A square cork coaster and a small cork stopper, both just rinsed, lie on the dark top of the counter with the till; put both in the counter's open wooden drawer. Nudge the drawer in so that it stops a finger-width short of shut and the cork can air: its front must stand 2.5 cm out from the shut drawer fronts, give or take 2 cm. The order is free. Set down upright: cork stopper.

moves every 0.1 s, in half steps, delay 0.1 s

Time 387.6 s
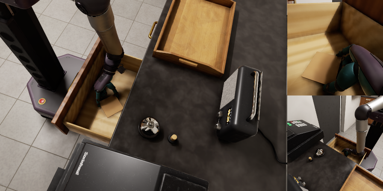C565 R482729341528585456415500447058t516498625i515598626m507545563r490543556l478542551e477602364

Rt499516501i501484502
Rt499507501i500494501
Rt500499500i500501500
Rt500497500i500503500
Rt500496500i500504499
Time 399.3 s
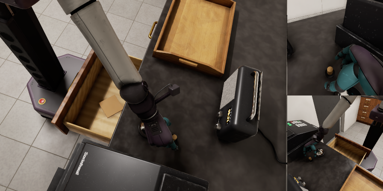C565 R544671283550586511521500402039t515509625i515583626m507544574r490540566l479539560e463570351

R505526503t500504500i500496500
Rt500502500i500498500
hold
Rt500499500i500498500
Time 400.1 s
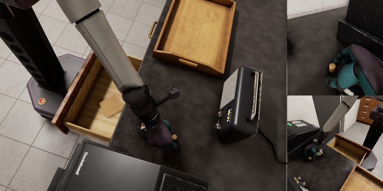C565 R545674283550586511521500402025t515518624i515573625m506544574r490541566l479539560e463573351

Rt500504500i500496500
Rt500504500i500494500
Rt500504500i500494500
Rt500504500i500495500
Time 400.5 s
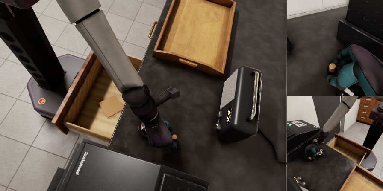C565 R545674283550586511521500402019t515522624i515568626m506544574r490540566l479539560e463573351

Rt500504500i500494500
Rt499504500i500494500
Rt499504500
Rt500504500i501494500
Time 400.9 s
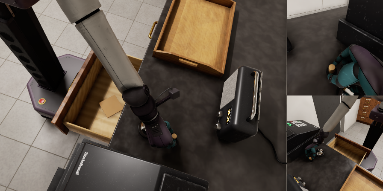C565 R545674283550586511521500402011t515527624i515561626m506544574r490540566l479539560e463573351

Rt500504500i501494500
Rt500505500i500494500
Rt500502500i500497499
Rt501506498i501493497m501500498r500500498l500500499
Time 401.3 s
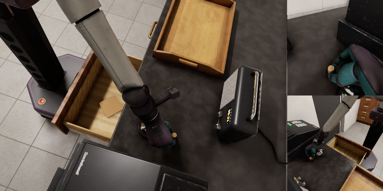C565 R545674283550586511521500402007t515529625i516558626m506544574r490540566l479539560e463573351

Rt501510497i502490496m501500497r500500497l501500497
hold
R500496502t501511497i502490497m500500497r500500497
R500478502500502500500t501511497m500500497r500500497l501500497
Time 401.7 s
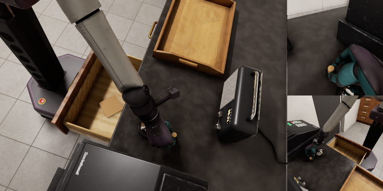C565 R545674283550586511521500402006t515529624i516557626m507544571r490540563l479539557e463573351

R500456502500504500500i501489496m500500497
R497428504500506500500t501511497m500500497r500500497
R492404509500510502500m500500497r500500497l500500498
R482386527500512502500t501512497i502489496m500500497l500500498
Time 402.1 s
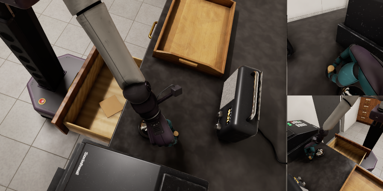C565 R545666284550586510519500402006t515530624i516557625m507544568r491540560l479539554e466566355

R470380547500514502500m500500497r500501497l500500498
R450400577500516502500t501513496i502487495m500500497l500501498
R430434602500516502500t501514496
R418476622502516502500m500501498r499501499
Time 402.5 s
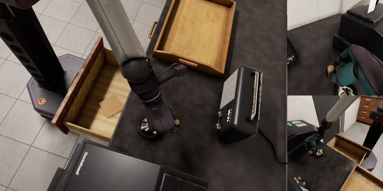C565 R539651292550586505511500401006t515530624i516557625m507544564r491541557l479540552e465548367

R412506633502516502500l500501499
R411524637501514504500
R412532639499514504500r500501499
R414534640499514504500e471464512
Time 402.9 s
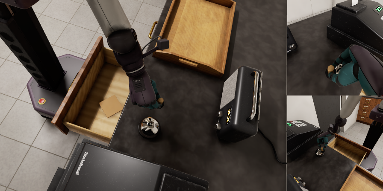C565 R526652312550587501503500400006t515530624i516556625m507545563r490541557l478541551e457537370

R414536640500514502500e483474513
R413538637502514502500
R413542637502514502500
R416552630502514502500
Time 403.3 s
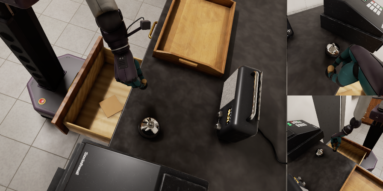C565 R513658332549587498495500400006t515530624i516556625m507545563r490542556l478541551e455533372

R422568623500516502500
R432594604500516502500
R446616585500516502500
R461636559502516502500
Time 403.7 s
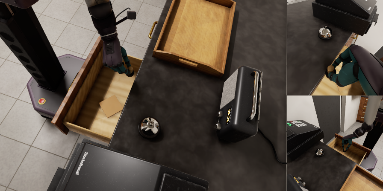C565 R502671349547588493486500401006t515530624i516556625m507545563r490542556l478541551e464541372

R476648536502516502500
R486656520502516502500
R492658509500514502500
R495656505500514502500
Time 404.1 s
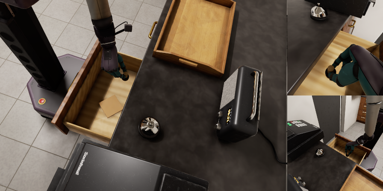C565 R500694353546589490478500402006t515530624i516556625m507545563r490542556l478541551e476564369

R495648503500514502500e534652493
R495632503500514502500
R498612502500512502500
R498588502
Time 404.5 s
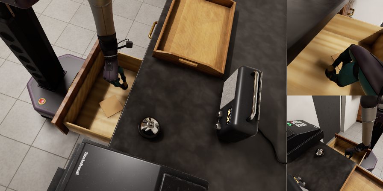C565 R499717354544589486471500404006t515530624i516556625m507545563r490542556l478541551e480585369

R498564502500506500500
R498540502
hold
hold
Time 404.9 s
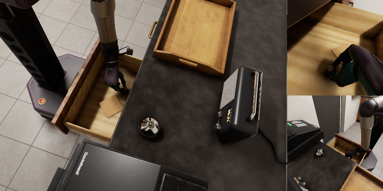C565 R499723354543589485469500405006t515530624i516556625m507545563r490542556l478541551e481594370

hold
hold
Rt501510497i502491497r500501500l500501500
Rt500503499i500497499l500501500
Rt500499500i500501500r500499500l500499500
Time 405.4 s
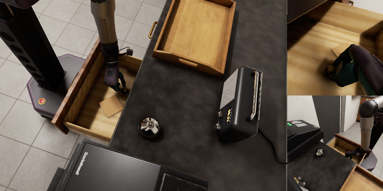C565 R499724354543589485469500405006t515530624i516557625m507545563r490542556l478541551e481594370

Rt500497500i499503500r500499500l500499500
Rt500495500i499505500
Rt500483500i499521499m500498503r500500503l501499503
Ri499521500m500499504r500499503
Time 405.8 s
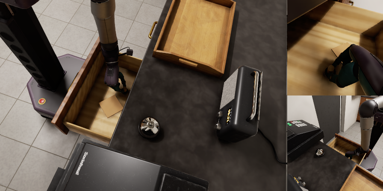C565 R499724354543589486469500405012t515526624i515561625m507545563r490541556l478541551e481594370

Rt500491500i500516500m500499508r500499507l501499506
Rm500499507
Rm499500506l500499503
Rm499500504r500500502l500500502
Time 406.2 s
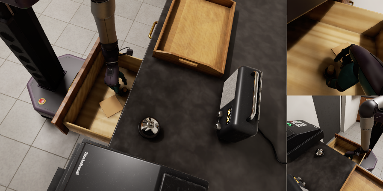C565 R499724354543589486469500405032t515514624i515579626m507543571r490540563l479539557e481594370

Rr500500502l500500502
R498496500m500500501
R498480500r500500502
R498458500
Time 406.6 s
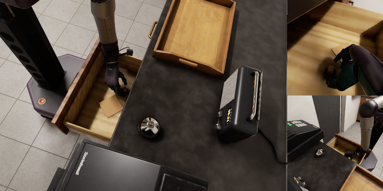C565 R499723354543589486469500405032t515514624i515580626m506543574r490540565l479539559e481594370

R498430500500500498500
R496406499498500498500
R489384496499500496500
R477368491499500496500
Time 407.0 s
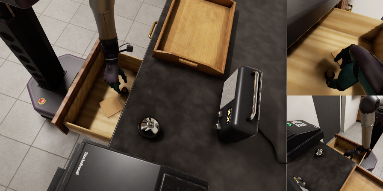C565 R499711354544588485469500405032t515514624i515580626m506543574r490540566l479539559e480582369

R453364482499500494500
R428372473497500493500
R400396461
R379420453497500493500e432430452
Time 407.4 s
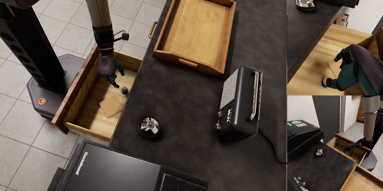C565 R492693351547587485469500405032t515514624i515580626m506543574r490540566l479539559e473563366

R364442448e427456438
R356458444499500494500
R352468443499500494500
R352472443497500493500
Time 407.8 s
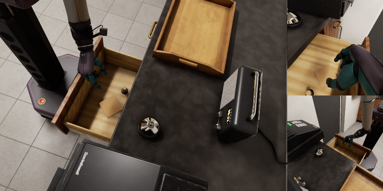C565 R473684342549586484469500405032t515514624i515580626m506543574r490540566l479539559e462557356

R350474445497500493500
R350474445
R350482443499502494500
R355494442499502494500
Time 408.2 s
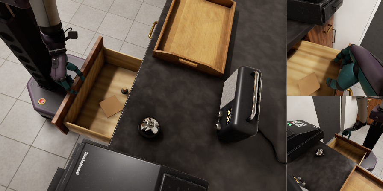C565 R451680333551584483469500405032t515514624i515580626m506543574r490540566l479539559e448557345

R373528443497500493500
R399562447
R439588459499500496500
R473598472499500496500
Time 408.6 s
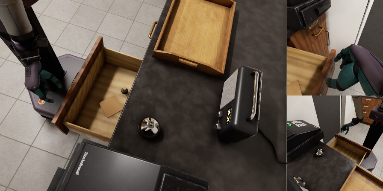C565 R432684324554582482469500405032t515514624i515580626m506543574r490540566l479539559e435566335

R499588484
R508570491
R509544496
R506524499
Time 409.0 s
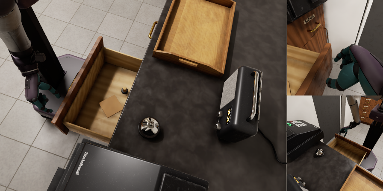C565 R431697321556581482469500405032t515514624i515580626m506543574r490540566l479539559e433579332

hold
hold
hold
hold
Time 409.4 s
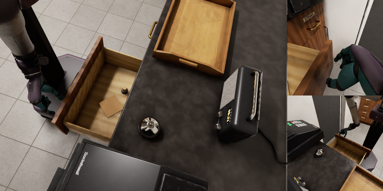C565 R432700321555581482469500405032t515514624i515580626m506543574r490540566l479539559e434580332

hold
hold
R500498502
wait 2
R511498498
R522498494498500498500
R537498489
R548500485
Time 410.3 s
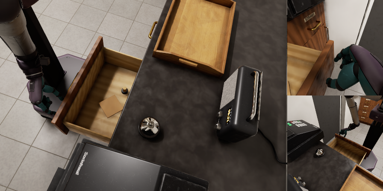C565 R434699320556581481469500405032t515514624i515580626m506543574r490540566l479539559e435579332

R561500480
R572500476
R590498471t501500500i501500500
R601498467500500498500
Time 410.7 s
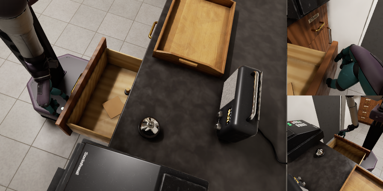C565 R444699317556581481468500405032t514514624i514579625m506543574r490540566l479539559e439577334

R607498467
R609498465499500496500
R609498465
R609498465t502500500i501499500
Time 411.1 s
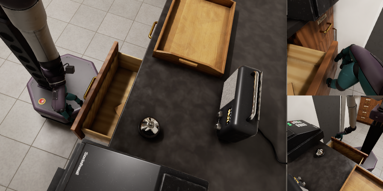C565 R459700311557580481468500405032t514514624i515580625m506543574r490540566l479539559e446574338

R607498465498498498500t502500501
R605498466
R598498469
R590498471498500498500t502500500
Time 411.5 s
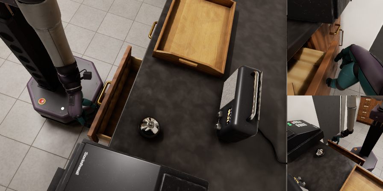C565 R475700306557580481469500405032t514514625i515580625m506543574r490540566l479539559e452573342

R579498475
R565498481t503500500
R552498484
R539498490
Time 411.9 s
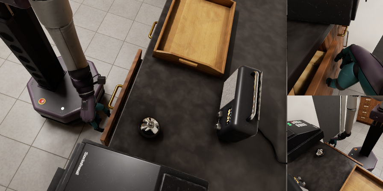C565 R486700302558579481468500405032t515515625i515580625m506543574r490540566l479539559e456574345

R526498493i501498501
hold
Rt503499500
Ri501498500
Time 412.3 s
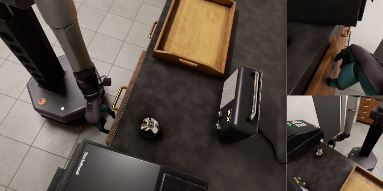C565 R489700302558579480468500405032t515515625i515579626m506543574r490540566l479539559e457574345

hold
Ri501499499
R498496502t502494499i501504499
R485488505t502481499i501517499
R469478510t502479499i500520499e488478498
R447466518t500485499i499514499e480466496
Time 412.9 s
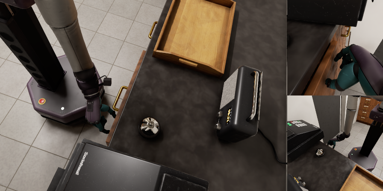C565 R488699302558579481469500405047t517504624i516588625m506543574r490540566l479539559e457573345

R432456523t498498500i499503500e473456494
R425450526t498504501i499497501
R425450526
R434456525
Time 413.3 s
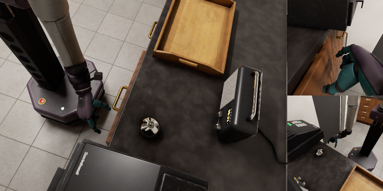C565 R478693305558579480468500405057t515498624i515595625m506543574r490540566l479539559e452566344

R445464521
R462474515
hold
hold
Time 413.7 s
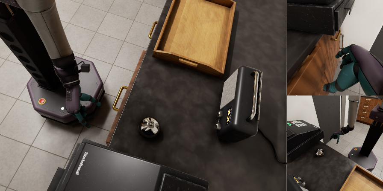C565 R470687308558579480468500405054t515499625i515594626m506543574r490540566l479539559e449561344

hold
hold
hold
hold
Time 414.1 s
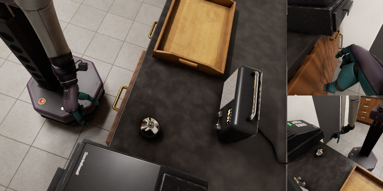C565 R470687308558579480468500405054t515499625i515594626m506543574r490540566l479539559e448561344

hold
hold
hold
hold
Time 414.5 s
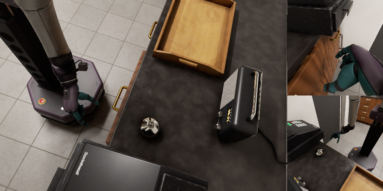C565 R470687308558579480468500405054t515499625i515594626m506543574r490540566l479539559e448561344

hold
hold
hold
hold
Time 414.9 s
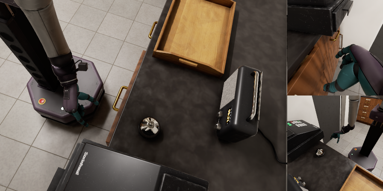C565 R470687308558579480468500405054t515499625i515594626m506543574r490540566l479539559e448561344

done
